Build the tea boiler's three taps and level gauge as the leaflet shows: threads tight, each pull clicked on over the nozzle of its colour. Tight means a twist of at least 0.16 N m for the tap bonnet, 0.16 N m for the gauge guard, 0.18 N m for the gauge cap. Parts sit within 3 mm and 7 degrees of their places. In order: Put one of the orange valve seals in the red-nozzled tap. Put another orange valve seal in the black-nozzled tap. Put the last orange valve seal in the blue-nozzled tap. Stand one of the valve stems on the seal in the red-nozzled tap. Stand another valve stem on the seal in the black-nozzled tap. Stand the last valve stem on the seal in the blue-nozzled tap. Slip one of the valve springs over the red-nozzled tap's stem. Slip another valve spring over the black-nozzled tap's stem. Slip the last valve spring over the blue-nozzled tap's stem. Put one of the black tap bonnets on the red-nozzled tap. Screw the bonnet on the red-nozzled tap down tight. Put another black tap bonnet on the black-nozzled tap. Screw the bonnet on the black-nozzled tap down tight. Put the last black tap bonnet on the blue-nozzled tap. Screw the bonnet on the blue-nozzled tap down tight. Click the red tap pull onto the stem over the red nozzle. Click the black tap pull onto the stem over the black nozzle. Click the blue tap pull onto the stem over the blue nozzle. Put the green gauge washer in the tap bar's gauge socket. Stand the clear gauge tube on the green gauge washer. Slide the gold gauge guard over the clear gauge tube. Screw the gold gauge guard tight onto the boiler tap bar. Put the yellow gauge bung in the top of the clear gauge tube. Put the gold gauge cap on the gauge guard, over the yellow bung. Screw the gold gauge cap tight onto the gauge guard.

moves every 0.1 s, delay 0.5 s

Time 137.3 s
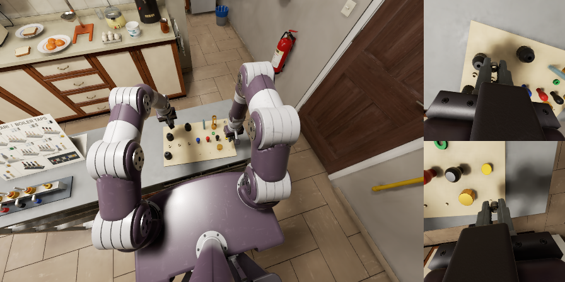C562 R528701358500600500596500527015e530576338 L439691379495598518597500526015e443582322

R489479492 L494485458
R489478493 L490490457
R489478493 L486494456
R489480493 L483498458
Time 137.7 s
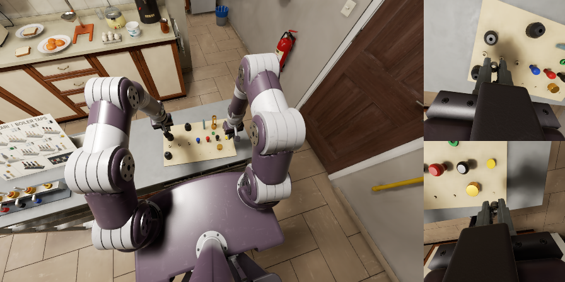C562 R525691357500600501596500527015e528567334 L438681362495598518597500526015e443567313

R491484494 L486500467
R494489496 L490500477
R498494498 L495499488
hold
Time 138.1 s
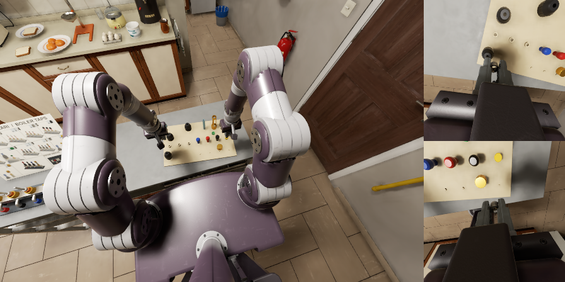C562 R521681354500600501596500527015e526560328 L435675344495598518597500526015e441556302

L500499498
hold
hold
hold
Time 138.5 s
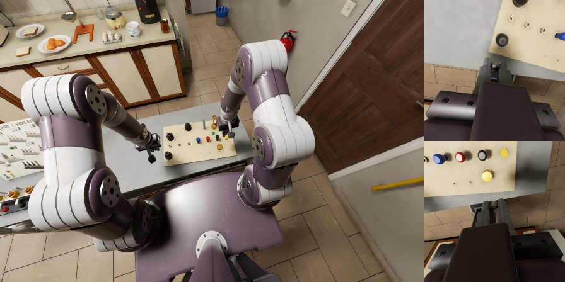C562 R517674352500600500596500527015e525554323 L430675330496598518597500526015e437553297

hold
hold
hold
B500501500
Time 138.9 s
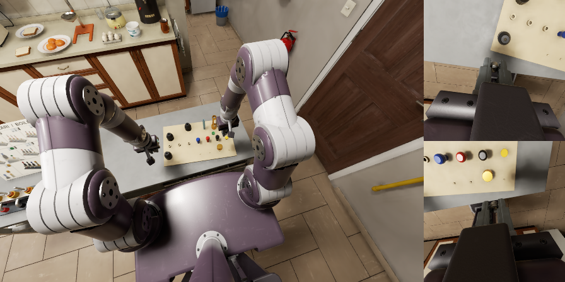C562 R517674352500600500596500527015e524554322 L429674329495598517597500526015e437552296

B500505500
B500511500
R498499498 B500517500
B500523500
B500529500
B500535500
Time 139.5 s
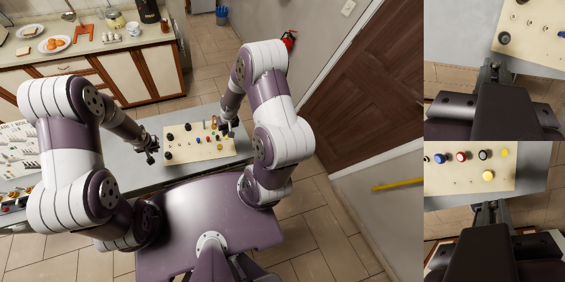C562 R517674352500600500596500527015e524554322 L429674329495598517597500526015e436552296

B499540500
B499544500
B500548500
B500553500
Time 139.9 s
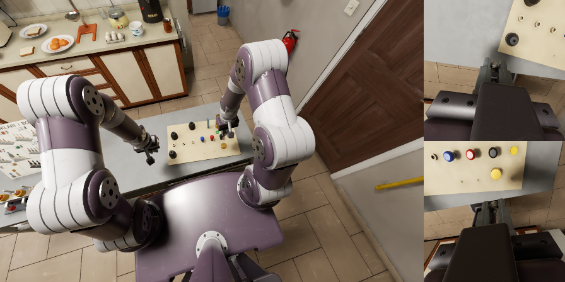C562 R516674352500600500596500527015e525554322 L429674329495598517597500526015e437552296

L499500500 B499557500
B499561500
B500564500
B500567499
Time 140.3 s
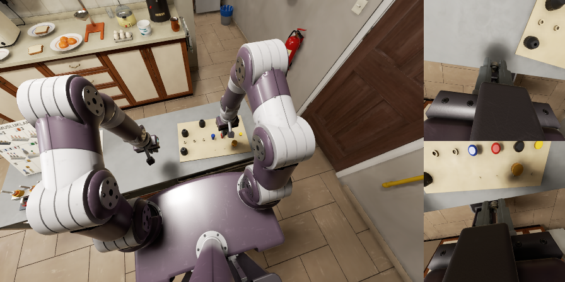C562 R517674352500600500596500527015e526554323 L429674329495598517597500526015e439552296

B500569499
B499571500
B499572500
B499572500
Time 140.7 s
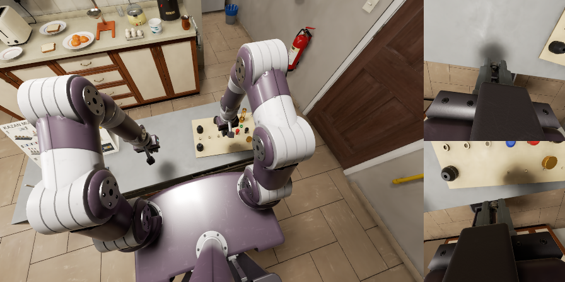C562 R517674352500600500596500527015e527554323 L429674329495598517597500526015e440553297

B499573500
B500573500
B500572500
B499571500
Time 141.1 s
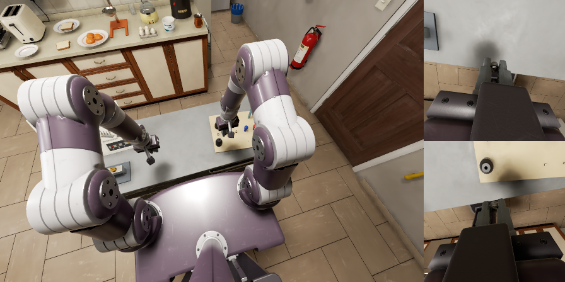C562 R517674352500600500596500527015e528554323 L429675329495598517597500526015e440553297

B499570500
B500568500
B500566500
B499562500
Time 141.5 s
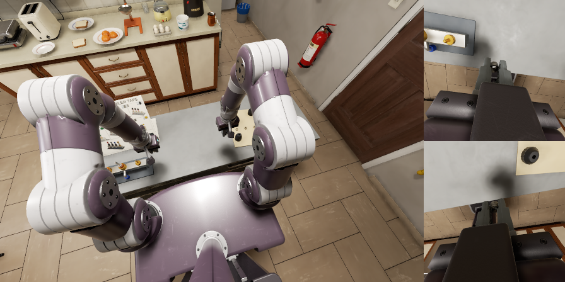C562 R517674352500600500596500527015e528554324 L429674330495598517597500526015e441553297

B499558500
B500555500
B500551500
B500546500
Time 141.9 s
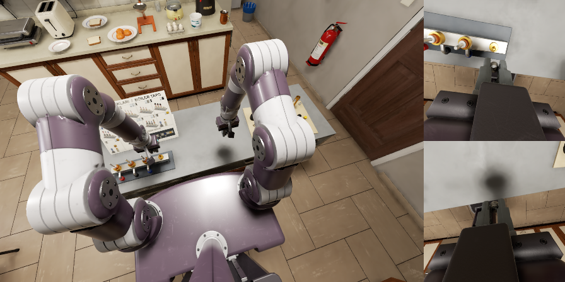C562 R517674352500600500596500527015e528554324 L429674329495598517597500526015e440552297

B500542500
B499537500
B499531500
B500525500
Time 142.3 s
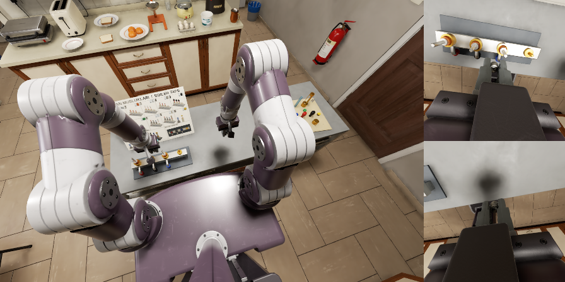C562 R517674352500600500596500527015e528554323 L429675329496598517597500526015e440553297

B500520499
B500515499
B500508500
hold
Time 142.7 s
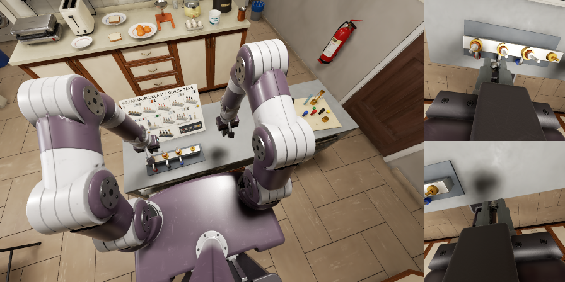C562 R517674352500600500596500527015e527554323 L430675329496598517597500526015e439553296

hold
R494498498 L502500500
R484496496 L499502500
R474494494 L497504499
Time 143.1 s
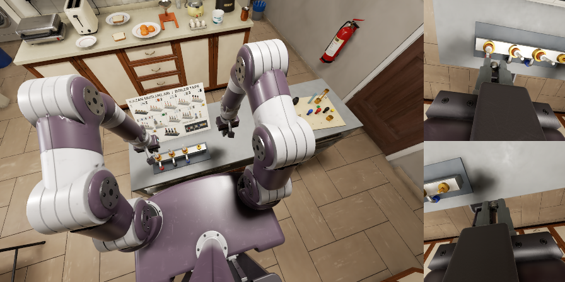C562 R517674352500600500596500527015e526554323 L430675330496598517597500526015e438553296

R468492493 L496505499
R467492492 L497505500
R468492493 L498504500
R468493493 L498504501
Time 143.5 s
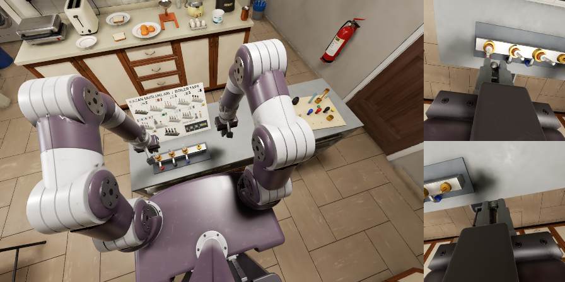C562 R514674352500600500596500527015e523554322 L429675330495598517597500526015e436553296

R467493493 L498505501
R467493492 L498505500500499500500
R468493493 L497504500
R475494494 L498503500
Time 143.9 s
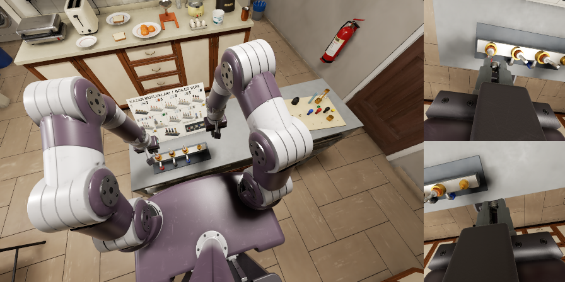C562 R502671349501600500596499527015e517553319 L428677330496598517597500526015e436555297

R484496495 L499502499
R492498497
L501499500
hold
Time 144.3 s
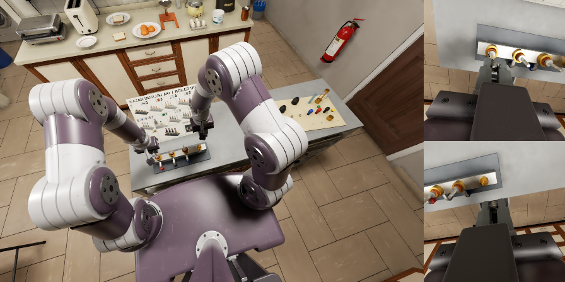C562 R487668346501600501596499527015e510552315 L427680331495598517596500527015e435557298

hold
hold
L500500499
hold
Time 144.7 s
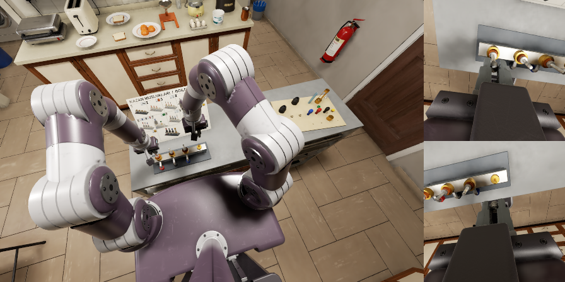C562 R481667345500600500596500527015e506552314 L426681331495598517596500527015e434558299

L500502499
L500503499
L500504499
L500504499
L501505499
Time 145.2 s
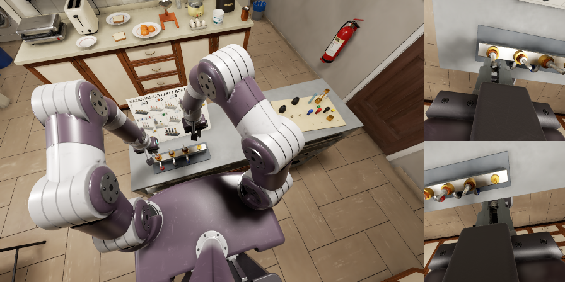C562 R481667345500600500596500527015e506552314 L426681331495598517596500527015e434558299

L501505499
L501504499
L501504499
L501505499
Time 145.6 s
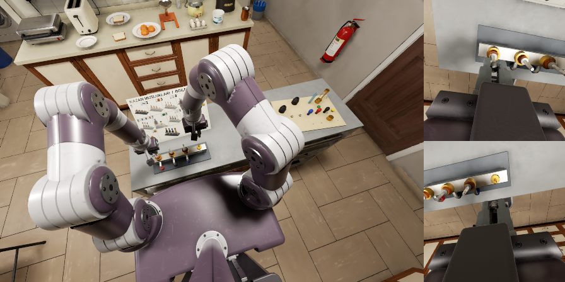C562 R481667345500600500596500527015e506552314 L426683331495598517596500527015e434560299

L500505499
L500504499
L501504499
L501504499
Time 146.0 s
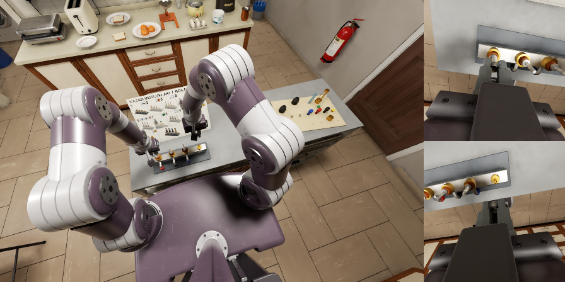C562 R481667345500600500596500527015e506552314 L426685331495598517596500527015e434562299

L501505499
L500504500
L500504499
L501504499
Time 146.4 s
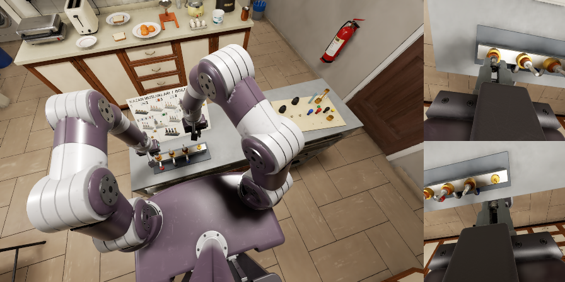C562 R481667345500600500596500527015e506552314 L426687331495598517596500527015e434565299

L501505499
L501504499
L501504498
L500504500
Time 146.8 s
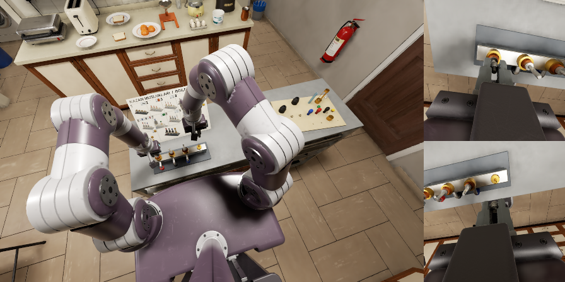C562 R481667345500600500596500527015e506552314 L426690331495598517596500527015e434567300

L501505499
L501499499
hold
L500499499
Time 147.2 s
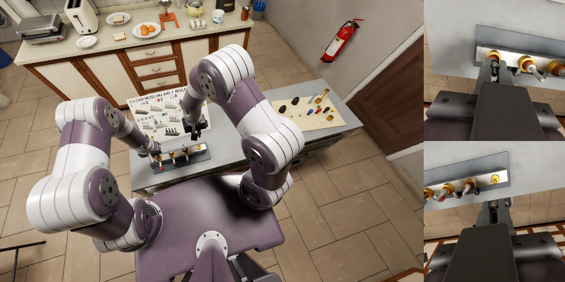C562 R481667345500600500596500527015e506552314 L426692331495598517596500527015e434570299

hold
hold
hold
L501499499500500500513
